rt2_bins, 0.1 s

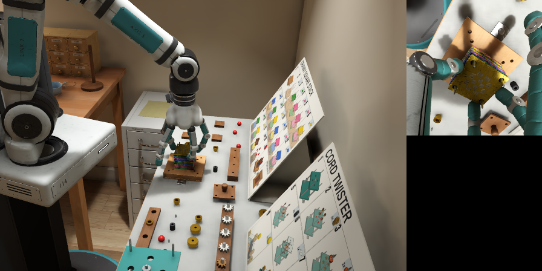R 390 199 73, 0 3 -100, 99 -12 -1, 55, tips 0 -35 147, 89 -29 145, 22 30 146, -20 28 147, -89 -28 145. Base. Camera 748 -686 658, -28 82 -49, 94 34 3

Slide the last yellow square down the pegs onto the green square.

0 128 128 128 128 128 128 164 128 128 128 128 128 128 129 128 128 128 128 128 128 128 128 128 128 128
